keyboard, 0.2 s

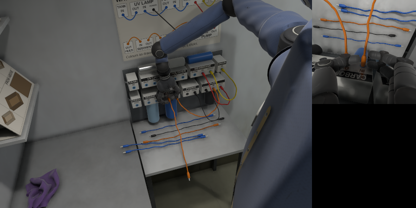R -5 946 1262, 9 99 9, -95 11 -28, 18, tips 0 -21 159, 15 20 160, -15 19 160. Base. Camera 1883, -6 61 79, 100 9 0

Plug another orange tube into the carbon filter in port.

> d4 r13 s23 q3 x1
